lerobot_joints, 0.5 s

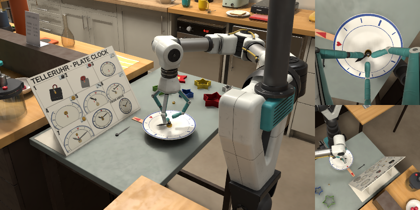R joints 88 49 -80 116 -93 96 72, 434 -136 44, 0 0 -100, -100 8 0, 23, tips 0 -18 168, 16 9 167, -15 9 167. Torso joints 291. Camera -254 684 728, 59 -64 -49, -74 -67 -1
{"j1.pos": 87.9, "j2.pos": 48.6, "j3.pos": -80.1, "j4.pos": 115.8, "j5.pos": -92.5, "j6.pos": 96.3, "j7.pos": 71.5, "grip.pos": 13, "thumb_x.pos": 0.0, "thumb_y.pos": -17.9, "thumb_z.pos": 167.5, "index_x.pos": 15.7, "index_y.pos": 8.8, "index_z.pos": 167.1, "middle_x.pos": -15.2, "middle_y.pos": 8.7, "middle_z.pos": 166.8, "t1.pos": 291.3}

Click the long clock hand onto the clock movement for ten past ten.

{"j1.pos": 90.5, "j2.pos": 31.2, "j3.pos": -80.1, "j4.pos": 95.6, "j5.pos": -93.2, "j6.pos": 98.2, "j7.pos": 80.3, "grip.pos": 13, "thumb_x.pos": 0.0, "thumb_y.pos": -17.8, "thumb_z.pos": 167.3, "index_x.pos": 15.9, "index_y.pos": 8.9, "index_z.pos": 167.2, "middle_x.pos": -15.5, "middle_y.pos": 9.1, "middle_z.pos": 167.0, "t1.pos": 291.3}
